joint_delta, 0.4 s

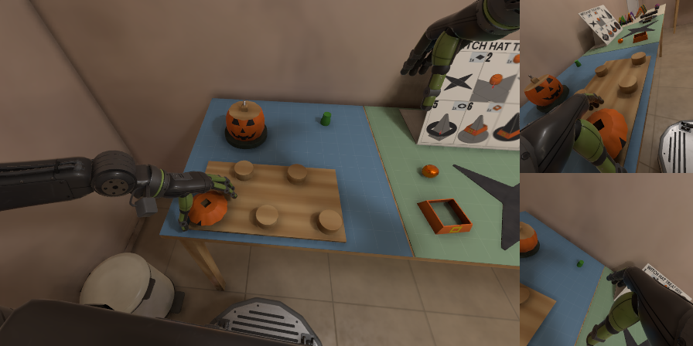R joints 87 43 -49 104 -116 106 -134, 511 -217 296, 0 0 -100, 100 0 0, 96, tips 15 -12 123, 21 106 124, 4 106 125, -13 107 122, -28 104 102. L joints 86 77 -110 132 79 -29 15, 336 170 31, -13 -25 -96, -73 68 -8, 96, tips 15 21 118, 21 -115 119, 4 -115 120, -12 -116 116, -29 -113 96. Torso joints 331. Base. Camera 96 12 512, 61 9 -79, 15 -99 0

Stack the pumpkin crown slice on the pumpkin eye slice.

L496505497497513511474500t500496503i500506503m500504503r500504503l501505503
